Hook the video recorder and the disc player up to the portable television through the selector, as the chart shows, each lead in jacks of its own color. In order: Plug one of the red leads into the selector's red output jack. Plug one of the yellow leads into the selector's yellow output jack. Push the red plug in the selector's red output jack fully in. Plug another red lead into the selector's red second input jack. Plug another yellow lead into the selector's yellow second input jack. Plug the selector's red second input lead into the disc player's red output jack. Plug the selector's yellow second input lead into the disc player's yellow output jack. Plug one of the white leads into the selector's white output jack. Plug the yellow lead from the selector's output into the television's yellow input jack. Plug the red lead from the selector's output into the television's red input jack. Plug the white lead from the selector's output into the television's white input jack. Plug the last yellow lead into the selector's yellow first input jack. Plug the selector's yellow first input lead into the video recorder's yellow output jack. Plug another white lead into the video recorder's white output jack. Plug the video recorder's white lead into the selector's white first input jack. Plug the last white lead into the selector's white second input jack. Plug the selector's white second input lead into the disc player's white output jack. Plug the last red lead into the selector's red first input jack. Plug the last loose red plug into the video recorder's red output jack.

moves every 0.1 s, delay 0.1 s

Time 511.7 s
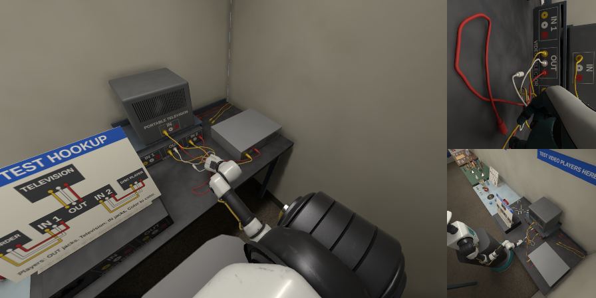C546 R492657369521575563405500532010t515529624i515565625m506544574r490540566l479539559e545635266 E462545

hold
hold
R499501499500501499500
R499504499501502499500
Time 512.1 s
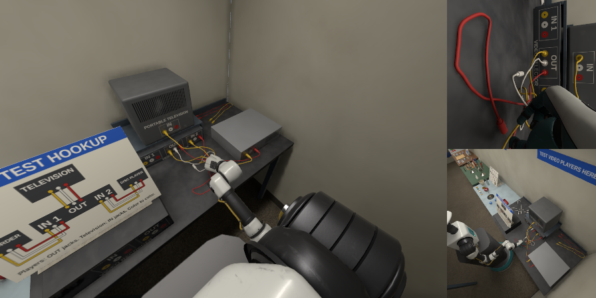C546 R492657369522575563405500532010t515529624i515565625m506544574r490540566l479539559e545635266 E462545

R499507500501503499500
R499510500
R500511501501502500500
R500511500
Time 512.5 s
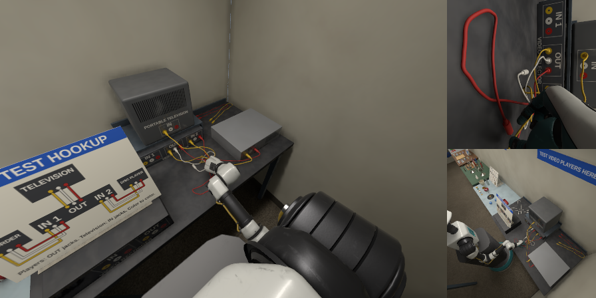C546 R492661369524574563406501535010t515529624i515565625m506544574r490540566l479539559e543635265 E462545

R500509500
R500505500
hold
hold
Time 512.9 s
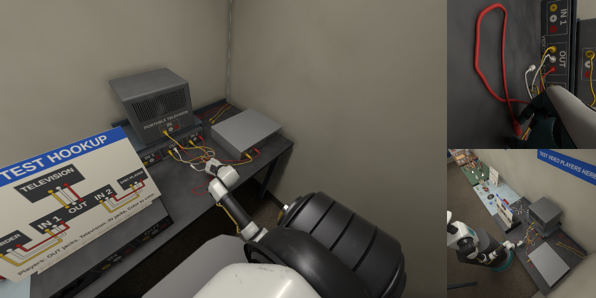C546 R493664370525574563407500536010t515529624i515565625m506544574r490540566l479539559e543635264 E462545

hold
Rt500505500i500495500
R499500499
Rt500505500i500495500
Rt500505500i501494500
Rt500504500i501494500
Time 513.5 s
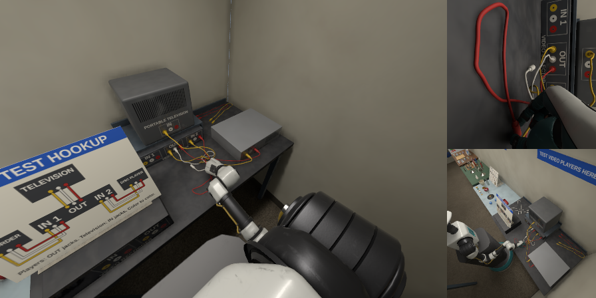C546 R493664370525574563407500536004t515534624i515561626m506544574r490540566l479539559e543635264 E462545

hold
Rt501506498i502491497m500500499
Rt501512496i502486495m501500497r500500497l500501498
Rt502515495i503483494l501500497
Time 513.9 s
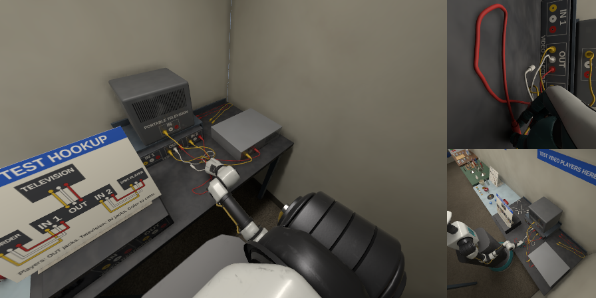C546 R493664370524574563407500536001t515536625i516559627m506544574r490540566l479539559e543635264 E462545

Rm500500497r500500497l501501497
Rm500500497r500500497l501501498
Rm500500497r500500497l500500498
Rm500500497r500500497l500500498
